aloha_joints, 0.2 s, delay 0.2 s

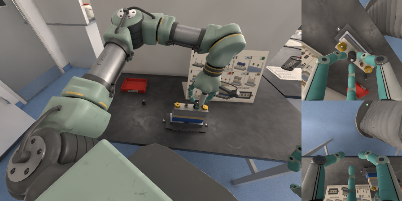R joints 94 45 -59 134 -121 145 126, 326 -205 1032, 0 0 -100, 0 100 0, 41, tips 0 -29 146, 24 14 146, -24 14 146. L joints 111 24 -101 102 -103 102 -121, 470 77 985, 0 0 -100, -96 -27 0, 31, tips 0 23 147, 20 -12 146, -20 -12 147. Torso joints 295. Base. Head 37 46. Camera 90 47 1332, 55 42 -72, 60 -80 0
[1.945, 0.418, -1.762, 1.772, -1.798, 1.776, -2.113, 0.21, 0.000, 0.023, 0.147, 0.020, -0.012, 0.146, -0.020, -0.012, 0.147, 1.648, 0.793, -1.038, 2.330, -2.115, 2.534, 2.201, 0.29, 0.000, -0.029, 0.146, 0.024, 0.014, 0.146, -0.024, 0.014, 0.146, 0.295, 0.000, 0.000, 0.000, 0.642, 0.800]

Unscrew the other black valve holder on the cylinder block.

[1.958, 0.415, -1.795, 1.778, -1.774, 1.736, -2.579, 0.21, 0.000, 0.023, 0.147, 0.020, -0.012, 0.146, -0.020, -0.012, 0.147, 1.648, 0.794, -1.038, 2.330, -2.116, 2.534, 2.201, 0.29, 0.000, -0.029, 0.146, 0.025, 0.014, 0.147, -0.025, 0.014, 0.147, 0.295, 0.000, 0.000, 0.000, 0.640, 0.800]
